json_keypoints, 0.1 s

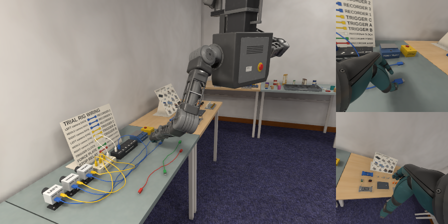R 399 -352 622, 0 0 -100, 100 0 0, 96, tips 15 -12 123, 21 106 124, 4 106 125, -13 107 122. L 432 273 41, 33 -55 -77, -87 -49 -3, 17, tips 15 -24 124, 15 -70 125, 6 -44 74, -10 -40 66. Base. Camera -694 1004 681, 77 -56 -30, -60 -80 -4
{"right": {"points": [399.0, -352.4, 742.1, 340.9, -352.4, 622.1, 456.9, -352.4, 622.1], "thumb": [14.9, -12.1, 123.1], "index": [21.1, 105.7, 124.2], "middle": [3.9, 106.3, 125.3], "ring": [-12.5, 106.7, 121.6]}, "left": {"points": [392.1, 339.1, 133.2, 415.5, 264.2, 40.5, 448.1, 282.3, 41.6], "thumb": [15.4, -24.5, 123.9], "index": [15.5, -69.8, 125.4], "middle": [6.1, -43.7, 74.1], "ring": [-10.2, -40.5, 65.9]}, "base": [0.0, 0.0, 0.000]}

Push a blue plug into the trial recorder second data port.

{"right": {"points": [398.8, -352.4, 741.9, 340.7, -352.3, 621.9, 456.7, -352.3, 621.9]}, "left": {"points": [399.3, 326.4, 118.2, 422.4, 251.4, 25.5, 455.0, 269.3, 26.7], "thumb": [15.2, -24.4, 123.9], "index": [15.4, -70.1, 125.4], "middle": [5.8, -44.2, 73.6], "ring": [-10.2, -40.5, 66.0]}}
